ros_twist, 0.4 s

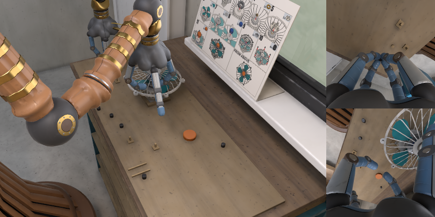R 568 -76 158, 1 2 -100, 98 -19 1, 28, tips 0 -24 162, 141 0 162, 0 24 162, -145 0 159. L 528 309 82, 0 0 -100, -19 -98 0, 10, tips 0 13 179, 14 0 180, -2 -16 180, -16 0 179. Base. Camera 230 -881 819, 33 68 -65, 90 -43 0

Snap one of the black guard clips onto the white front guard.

right_twist: {linear: {x: -0.097, y: -0.173, z: -0.042}, angular: {x: -0.01, y: 0.00, z: 0.17}}
right_gripper: {position: 0.026}
right_thumb: {thumb_x: 0.000, thumb_y: 0.002, thumb_z: -0.001}
right_index: {index_x: -0.003, index_y: 0.000, index_z: 0.003}
right_middle: {middle_x: 0.000, middle_y: 0.000, middle_z: 0.001}
right_ring: {ring_x: 0.008, ring_y: 0.000, ring_z: 0.004}
left_twist: {linear: {x: 0.076, y: -0.116, z: 0.056}, angular: {x: 0.00, y: 0.00, z: 0.12}}
left_gripper: {position: 0.000}
left_thumb: {thumb_x: 0.000, thumb_y: 0.000, thumb_z: 0.000}
left_index: {index_x: 0.000, index_y: 0.000, index_z: 0.000}
left_middle: {middle_x: 0.000, middle_y: 0.000, middle_z: 0.000}
left_ring: {ring_x: 0.000, ring_y: 0.000, ring_z: 0.000}
cmd_vel: {linear: {x: 0.000, y: 0.000}, angular: {z: 0.000}}
